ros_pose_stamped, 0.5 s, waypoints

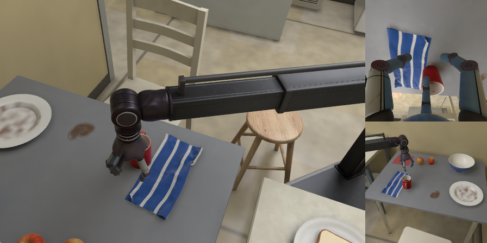R 975 -209 125, 0 0 -100, 37 -93 0, 67, tips 0 -42 147, 36 21 147, -36 21 147. Camera 1090 312 897, -31 -60 -73, -91 41 5
pose: {position: {x: 0.9752, y: -0.2088, z: 0.1245}, orientation: {x: 0.982, y: 0.187, z: 0.000, w: 0.002}}
gripper: {position: 0.0671}
thumb: {thumb_x: 0.0000, thumb_y: -0.0422, thumb_z: 0.1469}
index: {index_x: 0.0358, index_y: 0.0206, index_z: 0.1471}
middle: {middle_x: -0.0355, middle_y: 0.0207, middle_z: 0.1473}

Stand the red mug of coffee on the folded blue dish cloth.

pose: {position: {x: 0.9232, y: -0.3046, z: 0.1245}, orientation: {x: 0.988, y: -0.151, z: 0.002, w: 0.000}}
gripper: {position: 0.1096}
thumb: {thumb_x: 0.0000, thumb_y: -0.0631, thumb_z: 0.1459}
index: {index_x: 0.0545, index_y: 0.0312, index_z: 0.1462}
middle: {middle_x: -0.0543, middle_y: 0.0315, middle_z: 0.1462}
